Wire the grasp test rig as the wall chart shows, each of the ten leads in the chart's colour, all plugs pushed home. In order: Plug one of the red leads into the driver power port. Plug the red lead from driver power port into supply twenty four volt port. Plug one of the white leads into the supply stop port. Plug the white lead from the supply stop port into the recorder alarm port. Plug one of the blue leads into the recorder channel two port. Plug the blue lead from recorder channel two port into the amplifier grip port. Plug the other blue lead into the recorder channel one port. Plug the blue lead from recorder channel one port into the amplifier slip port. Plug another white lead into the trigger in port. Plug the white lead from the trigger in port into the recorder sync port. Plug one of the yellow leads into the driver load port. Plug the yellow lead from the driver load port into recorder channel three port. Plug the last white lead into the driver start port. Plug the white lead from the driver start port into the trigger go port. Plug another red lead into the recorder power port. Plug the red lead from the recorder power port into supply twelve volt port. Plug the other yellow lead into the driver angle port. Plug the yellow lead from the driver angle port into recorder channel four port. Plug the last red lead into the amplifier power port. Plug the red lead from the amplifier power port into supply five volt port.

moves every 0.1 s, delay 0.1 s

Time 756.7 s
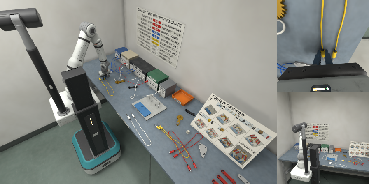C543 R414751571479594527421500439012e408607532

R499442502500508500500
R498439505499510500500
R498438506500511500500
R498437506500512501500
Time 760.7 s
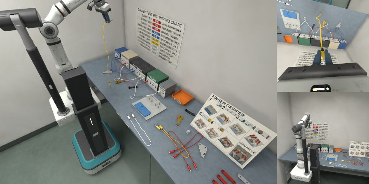C543 R449597537522594526423500564012e367587479

R520549481499511500500
R521553484499511500500
R521550487500510499500
R518540491500508499500
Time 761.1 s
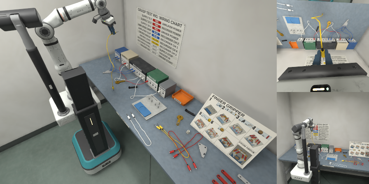C543 R458616528525594522433500575012e362587478

R514529495500506500500
R507516498
hold
R500500500
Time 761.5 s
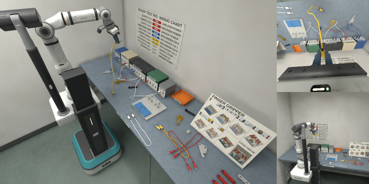C543 R465630526527594520440500580012e363587479

hold
hold
hold
hold
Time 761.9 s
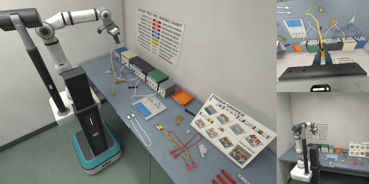C543 R465630526527594520440500580012e363587479

hold
hold
R507513498500501500500
R515528495
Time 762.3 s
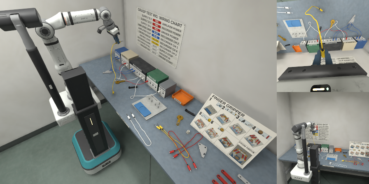C543 R465630526527594520440500580012e363587479

R522540494
R525545494
R527549493
R529550493
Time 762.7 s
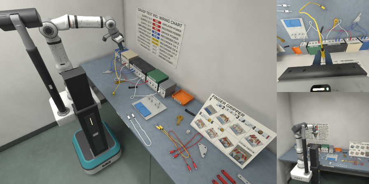C543 R472643524527594520441499581012e369587482

R529551493
R528551492
R528551492
R529550493
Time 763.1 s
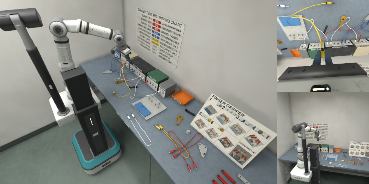C543 R484666520527594520441499581012e383587486

R529551493
R529551493
R528550493
R529550494
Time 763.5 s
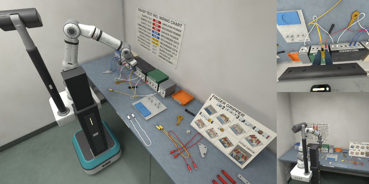C543 R497688517527594520441499581012e402591489

R529551496
R530551499
R530550503
R530550507
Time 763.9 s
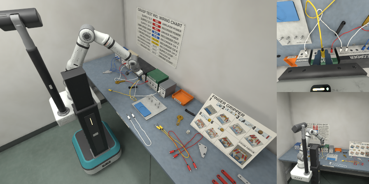C543 R511714515527594520441499581012e423600492

R528547510
R525542512
R520533513
R515523511
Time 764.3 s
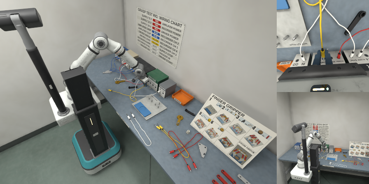C543 R523735518527594520441500581012e441614496

R508512507
hold
hold
hold
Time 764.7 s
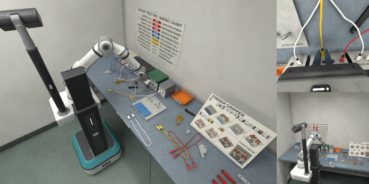C543 R527741521527594520441500581012e446620498

R501500500
hold
hold
hold
R504502502499500500500
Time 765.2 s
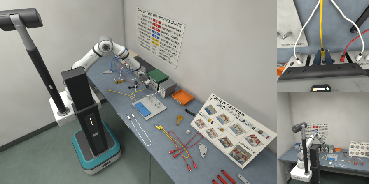C543 R528741521528594520441500581012e446620498

R508503504
R508503505
R506501504
R505500504
